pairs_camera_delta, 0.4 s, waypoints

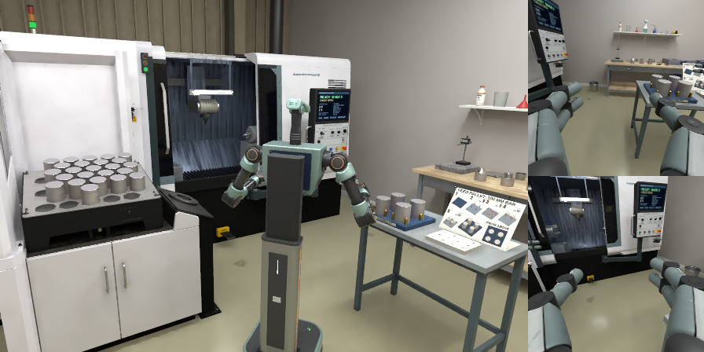R 545 30 2378, -24 -25 94, 97 -4 23, 95, tips 0 -57 145, 12 55 147, -12 55 147. L 156 -15 2527, 83 -12 54, 55 22 -80, 95, tips 0 57 145, 12 -56 146, -12 -55 146. Base. Camera 926, 2 -97 -25

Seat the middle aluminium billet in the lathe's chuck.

R: position x=-6 y=-3 z=-3 rotation rx=+0.1 ry=+0.1 rz=-0.3 grip=+1 thumb thumb_x=+0 thumb_y=+0 thumb_z=+0 index index_x=+0 index_y=+0 index_z=+0 middle middle_x=+0 middle_y=+0 middle_z=+0 | L: position x=-6 y=-1 z=-3 rotation rx=+0.1 ry=+0.1 rz=-0.3 grip=-1 thumb thumb_x=+0 thumb_y=+0 thumb_z=+0 index index_x=+0 index_y=+0 index_z=+0 middle middle_x=+0 middle_y=+0 middle_z=+0 | base forward=-57 left=+69 turn_left=+8.4
